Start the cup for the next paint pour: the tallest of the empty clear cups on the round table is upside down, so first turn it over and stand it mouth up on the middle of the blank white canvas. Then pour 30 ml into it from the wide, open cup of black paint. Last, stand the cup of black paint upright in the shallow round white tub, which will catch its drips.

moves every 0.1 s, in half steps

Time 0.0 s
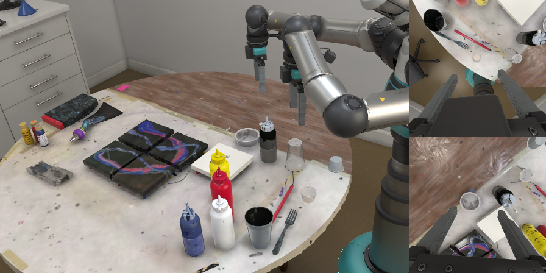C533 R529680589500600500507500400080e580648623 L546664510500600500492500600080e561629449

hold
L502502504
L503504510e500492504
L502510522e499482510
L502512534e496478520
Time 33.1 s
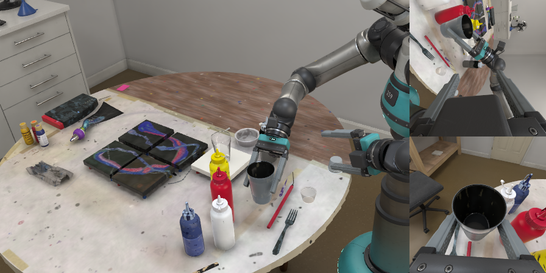C533 R516698481460555427412500548064e564676587 L557664469451541577478409534072e649661409

R500454562e506470557
R499460566e512468560
R499466568e516468560
R497472568
R497476568
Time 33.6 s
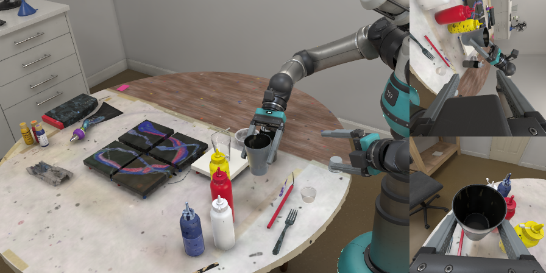C533 R515688499460555427412500548064e568668602 L557664469451541577478409534072e649661409

R495480570500502500500
R492484576
R488488579502504498500
R483488583504504498500
R479488584504504498500
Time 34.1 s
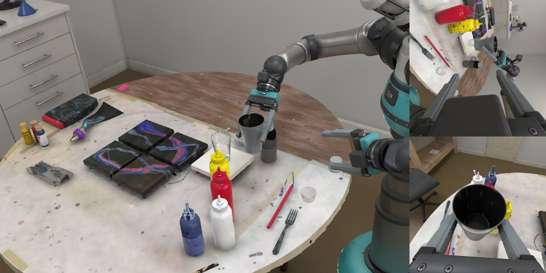C533 R513683519458556428413500550064e577661616 L557664469451541577478409534072e649661409

R477488584504506498500
R479490582504506500500
R484494577506506499500
R485496571506506499500
R483496563506504499500
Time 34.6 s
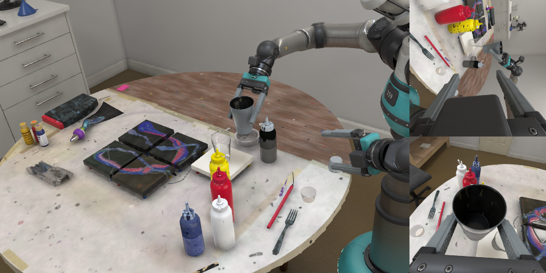C533 R508681541455559433416498554064e585655625 L557664469451541577478409534072e649661409

R484500555508504499500
R485504549510504499500
R485508547512502497500
R485512545515502495500
R484516541517502496500
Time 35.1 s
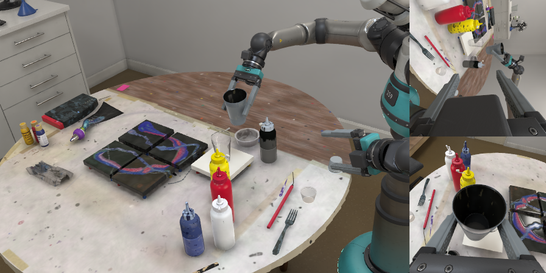C533 R504682554455567441417494556064e587652626 L557664469451541577478409534072e649661409

R484518539517500496500
R486516537517500496500
R486516535519500496500
R487518531521500496500
R487520527519500496500
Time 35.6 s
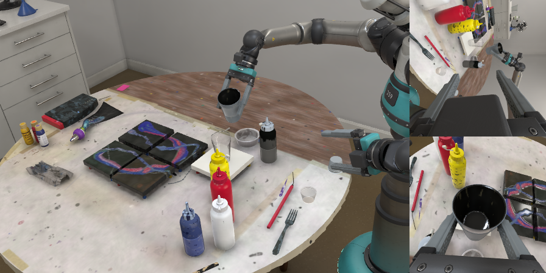C533 R500687564458577453417488555064e583652625 L557664469451541577478409535072e649661409

R488520523519500496500
R488520523519500496500e483492490
R490520521517500496500
R492518519517500496500
R493516513515500495500
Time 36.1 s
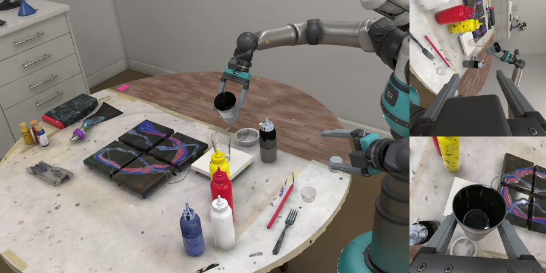C533 R497693570462586466416483552064e579651622 L557664469451541577478409535072e649661409

R493514511512500497500
R493514509510498497500
R493514509510498497500
R493510505508500499500
R496506504506500499500
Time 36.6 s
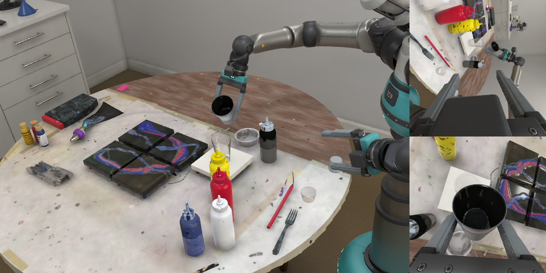C533 R495696572464590474415480550064e576651619 L557664469451541577478409535072e649661409

R498504502504500498500
R498504502
hold
hold
hold
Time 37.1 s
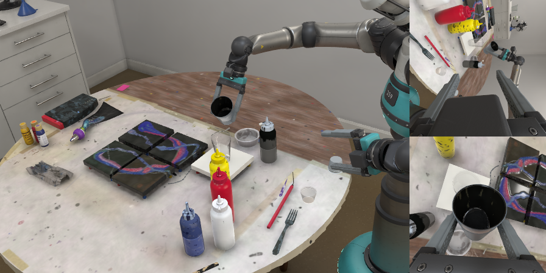C533 R495697573465590476415480549064e575651618 L557664469451541577478409535072e649661409

R500502500504500500500
R502506500508500499500
R502506500510500497500
R502508502512500497500
R500508504514500497500
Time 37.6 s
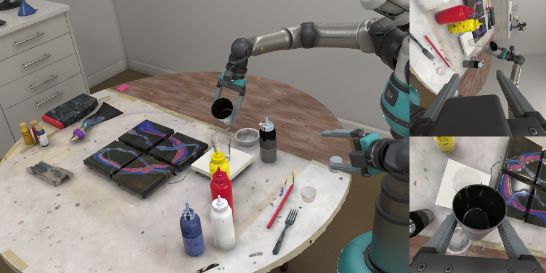C533 R495699573466592482415478548064e573651617 L557664469451541577478409535072e649661409

R500508502515500495500
R500508502515500495500
R502506500517500496500
R502506502517500496500
R500504502517500496500
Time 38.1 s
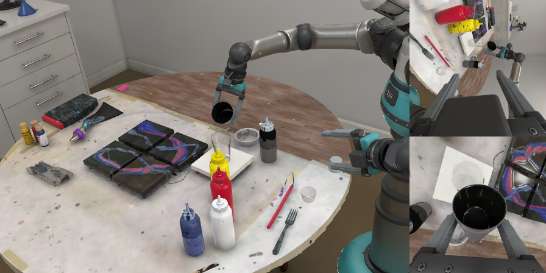C533 R495701573470595496414475544064e569651613 L557664469451541577478409535072e649661409

R500504500517500496500
R500502498516500498500
R500502500514500497500
R500502500515500495500
R500502500515500495500
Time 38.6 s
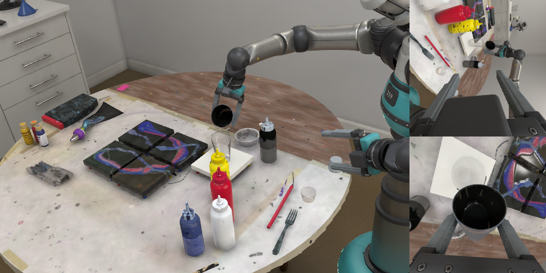C533 R495701573473596510413471540064e565650608 L557664469451541577478409535072e649661409

R500500500514500497500
R500498500512500497500
R500496500512500497500
R500496500510500497500
R500496500508500499500
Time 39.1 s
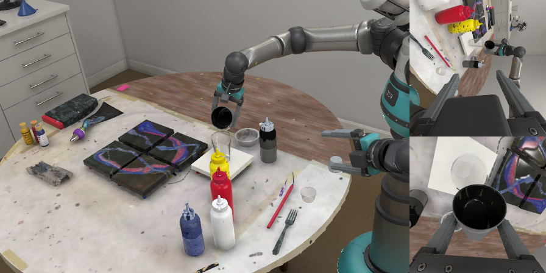C533 R495701573476595521412469537064e562649604 L557664469451541577478409534072e649661409

R500496502508500499500
R500498500506500499500
R498500500504500498500
R500500500
hold
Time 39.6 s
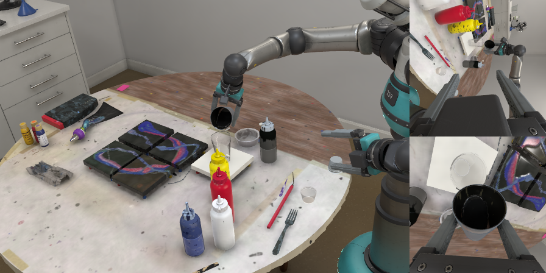C533 R495701573477594525412469535064e560648602 L557664469451541577478409535072e649661409

hold
hold
hold
hold
hold
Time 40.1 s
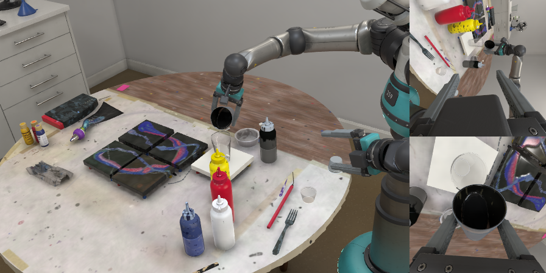C533 R495701573477594525412469535064e560648602 L557664469451541577478409534072e649661409

hold
hold
hold
hold
hold
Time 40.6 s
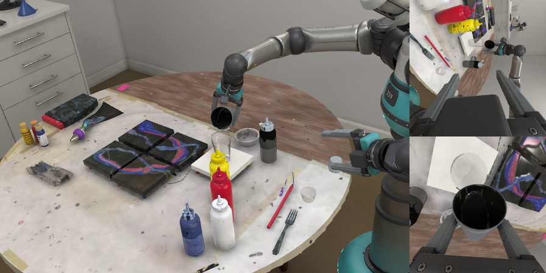C533 R495701574477594525412469535064e560648602 L557664469451541577478409535072e649661409

hold
hold
hold
hold
hold
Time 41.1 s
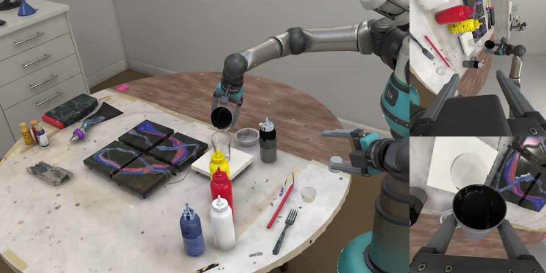C533 R495701574477594525412469535064e560648602 L557664469451541577478409535072e649661409

hold
hold
hold
hold
hold
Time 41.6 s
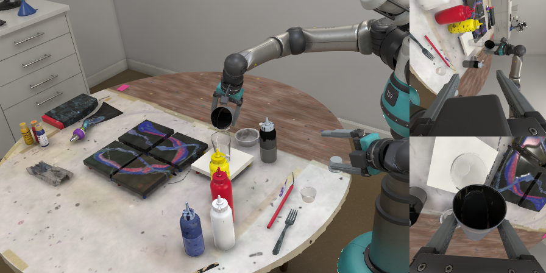C533 R495701574477594525412469535064e560648602 L557664469451541577478409535072e649661409

hold
hold
hold
hold
hold
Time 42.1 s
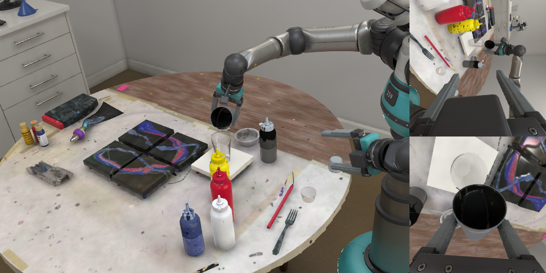C533 R495701574477594525412469535064e560648602 L557664469451541577478409535072e649661409

hold
hold
hold
hold
hold
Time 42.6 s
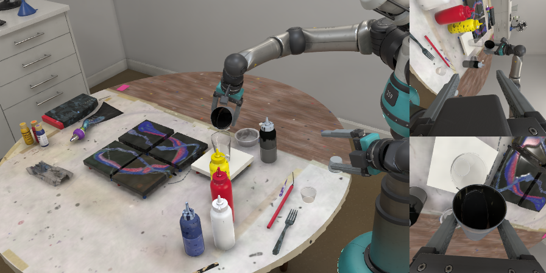C533 R495701574477594525412469535064e560648602 L557664469451541577478409535072e649661409

hold
hold
hold
hold
hold
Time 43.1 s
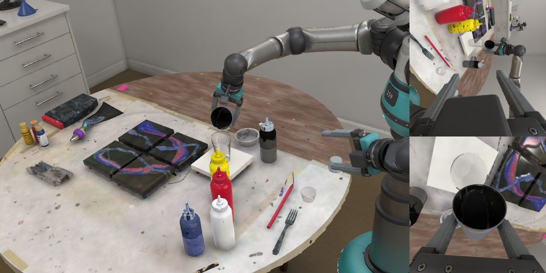C533 R495701574477594525412469535064e560648602 L557664469451541577478409535072e649661409

hold
hold
hold
hold
hold
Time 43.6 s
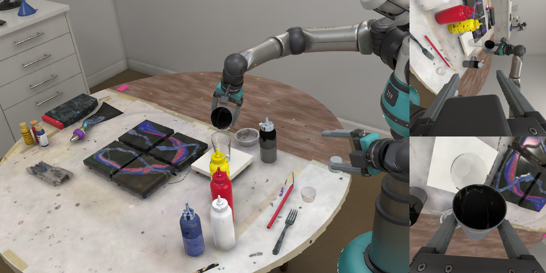C533 R495701574477594525412469535064e560648602 L557664469451541577478409535072e649661409

hold
hold
hold
hold
hold
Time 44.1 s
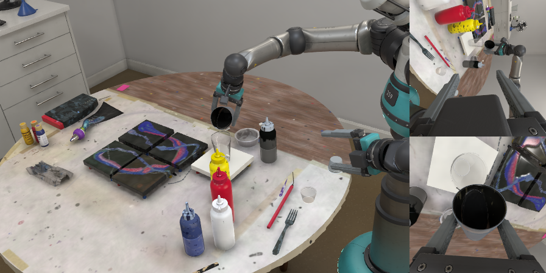C533 R495701574477594525412469535064e560648602 L557664469451541577478409535072e649661409

hold
hold
hold
hold
hold
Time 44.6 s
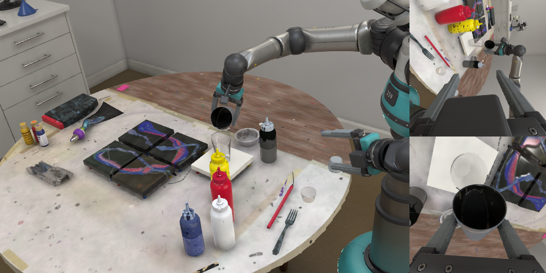C533 R495701574477594525412469535064e560648602 L557664469451541577478409535072e649661409

hold
hold
hold
hold
hold
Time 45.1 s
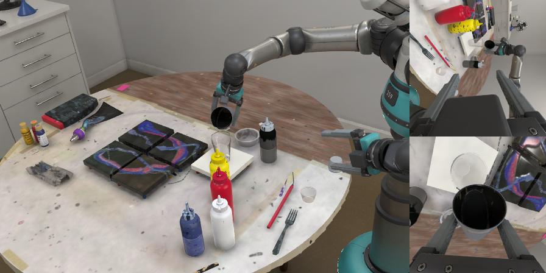C533 R495701574477594525412469535064e560648602 L557664469451541577478409535072e649661409

hold
hold
hold
hold
hold
